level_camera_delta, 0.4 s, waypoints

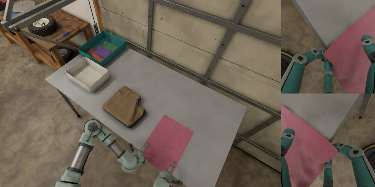R 167 1142 142, 29 87 40, -52 50 -70, 60, tips 0 -83 146, 13 8 147, -13 8 146. L 3 1144 262, 30 87 40, 52 -50 70, 60, tips 0 83 146, 14 -8 147, -14 -8 147. Base. Camera 1959, 0 83 56, 100 0 0

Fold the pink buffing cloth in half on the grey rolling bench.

R500481502500500500499t500501500i501500500m500500500 L501481502500500500499t500500500i500500500m500500500 B500500500
